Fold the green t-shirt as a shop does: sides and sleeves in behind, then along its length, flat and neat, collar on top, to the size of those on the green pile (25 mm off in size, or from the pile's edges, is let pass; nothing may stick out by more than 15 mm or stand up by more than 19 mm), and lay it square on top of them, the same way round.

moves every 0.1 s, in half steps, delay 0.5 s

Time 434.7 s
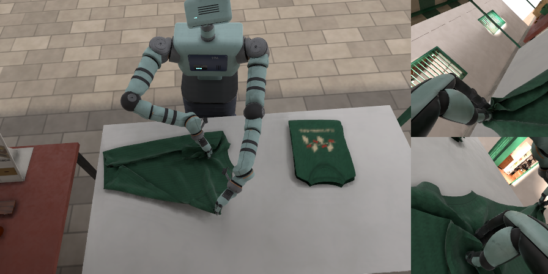C560 R490816408501600497556497417015t513525604i518552605m504552605e408743439 L501793328471587459551550570000t512469606i518459605m506457607e545760432

R500498504t500506500i500493498m500494500
Rt500507499m500493499
Rt500508498i499494498m500497498
Rt501514496i498491497m500495497
Rt501518494i498488495m501494496
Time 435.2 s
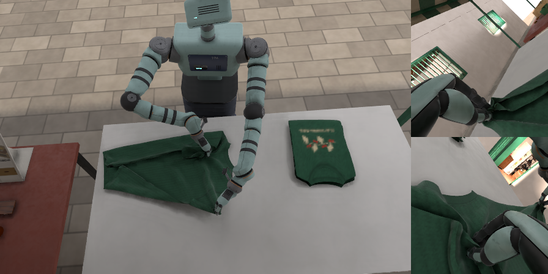C560 R490816409501600497556497417003t513530605i518545606m504545606e408743439 L501793328471587459551550570000t512469606i518459605m506457607e545760432

hold
hold
Ri495491496
hold
Rt503521492i495489495m500492496
Rt504526489i496484492m500490495
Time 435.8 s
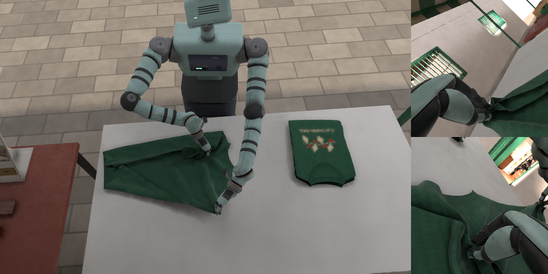C560 R490816409501600497556497417001t513530606i519542606m503543606e408743439 L501793328471587459551550570000t512469606i518459605m506457607e545760432

R500492504
R500482508t505527489i499483492
R500476512502502502500
R500474512
R500472510502502502500
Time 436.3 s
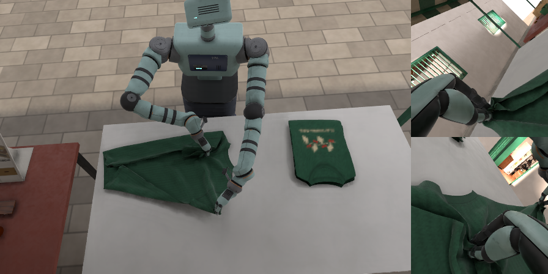C560 R490816409501600497556497417000t511531605i517541605m504543606e408743439 L501793328471587459551550570000t512469606i518459605m506457607e545760432

R502472510504504502500m503490495
R502478508
R500488506
hold
hold
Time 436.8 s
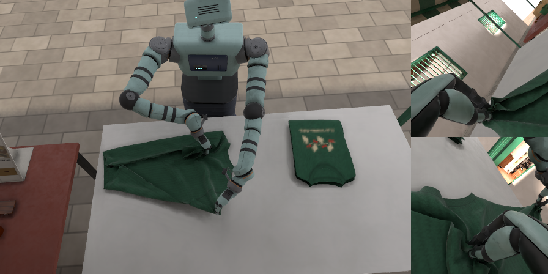C560 R489812411501600498555498416000t510532605i518540605m501542606e408740439 L501793328471587459551550570000t512469606i518459605m506457607e545760432

hold
R504486508504500502500
R506474516508502504500
R506468518508504506500
R504468518508502506500
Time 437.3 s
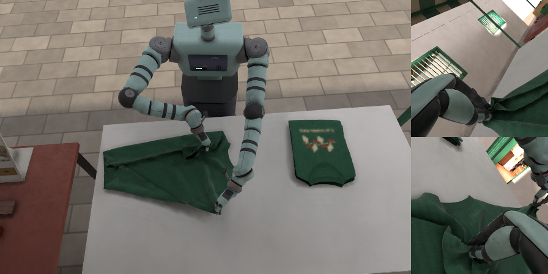C560 R489808412500600500553500415000t510532605i518540605m501542606e408737439 L501793328471587459551550570000t512469606i518459605m506457607e545760432

R504468516508502506500
R504470516510502506500
R504470518510502506500
R504472516508502504500
R504482510504502502500
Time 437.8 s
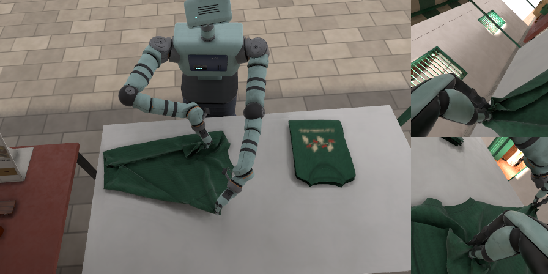C560 R490804415497600505552506415000t510532605i518540605m501542606e410733438 L501793328471587459551550570000t512469606i518459605m506457607e545760432

R502490506502502502500
R500496502
hold
hold
hold
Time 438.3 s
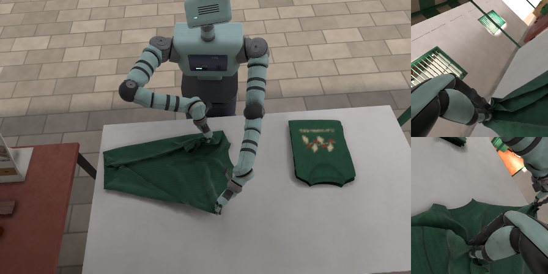C560 R491796419493599513550515415000t510532605i518540605m501542606e412725438 L501793328471587459551550570000t512469606i518459605m506457607e545760432

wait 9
R502482512504500502500
R506466520510502506500
R508460522512504508500
R510462524512504508500
R510464524512504506500
R508464524512504506500
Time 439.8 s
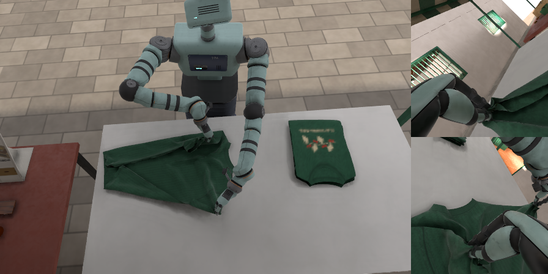C560 R491796419492599514549516414000t510532605i518540605m501542606e413724438 L501793328471587459551550570000t512469606i518459605m506457607e545760432

R508466526514502508500
R510468528514502508500
R510470528512504506500
R510472528512504506500
R508472528514504508500
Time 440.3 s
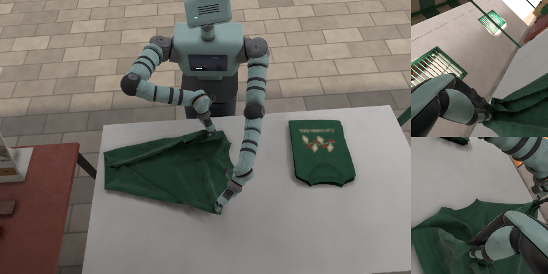C560 R493787425488596524545527415000t510532605i518540605m501542606e417715439 L501793328471587459551550570000t512469606i518459605m506457607e545760432

R510472530516504508500
R510472532518504508500
R512472534518506508500
R512474534516506508500
R511480536516504508500
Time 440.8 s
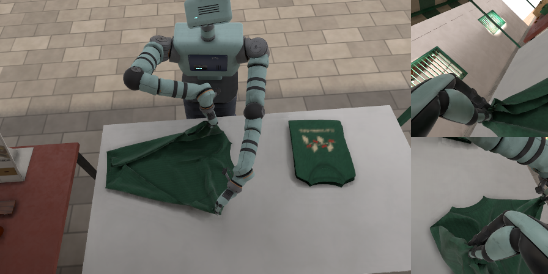C560 R496779432483592536541540418000t510532605i518540605m501542606e422707440 L501793328471587459551550570000t512469606i518459605m506457607e545760432

R511486536518504508500
R511490536518504508500
R511494536518506508500
R511498536520506508500
R511502540522506508500
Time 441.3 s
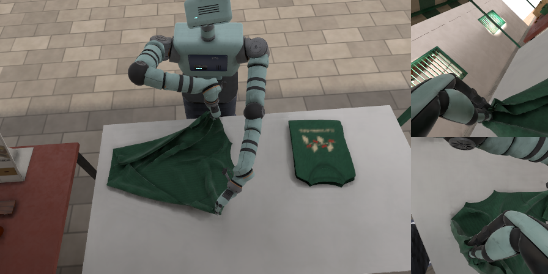C560 R499772441478584551534555424000t510532605i518540605m501542606e429701441 L501793328471587459551550570000t512469606i518459605m506457607e545760432

R509502540522506508500
R509504540520506508500
R509506538518506508500
R504502524512504504500
R500498510
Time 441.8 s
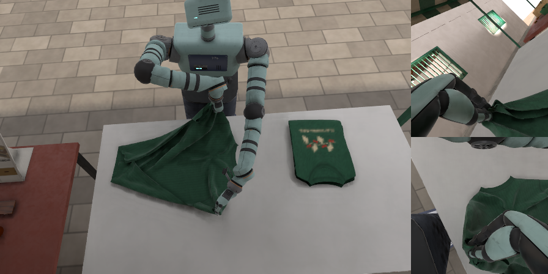C560 R502770451475572565526570433000t510532605i518540605m501542606e435700441 L501793328471587459551550570000t512469606i518459605m506457607e545760432

hold
R498498502
hold
hold
hold
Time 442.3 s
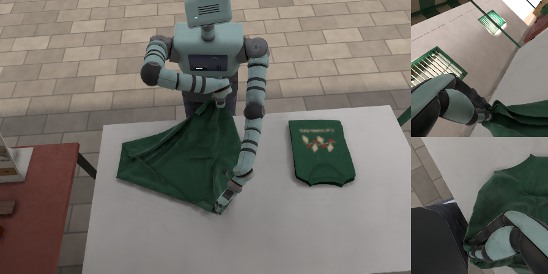C560 R504771460475558578518582445000t510532605i518540605m501542606e440703440 L501793328471587459551550570000t512469606i518459605m506457607e545760432

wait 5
R498508488496498500500
R496518476490498498500
R494522472488498496500
R494524474490496496500
R494526476490496496500
